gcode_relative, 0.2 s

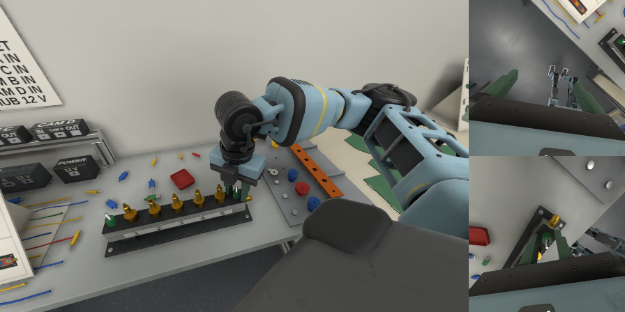R 407 -243 78, -1 0 -100, -93 -38 0, 31. L 399 290 291, 0 0 -100, 0 -100 0, 110. Base. Head -40 40. Camera 191 -55 437, 59 -49 -64, -64 -77 0

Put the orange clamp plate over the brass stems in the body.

T1 G91 G1 X-0.4 Y0.1 Z-0.5 A0.2 B0.2 C0.1 S32.0
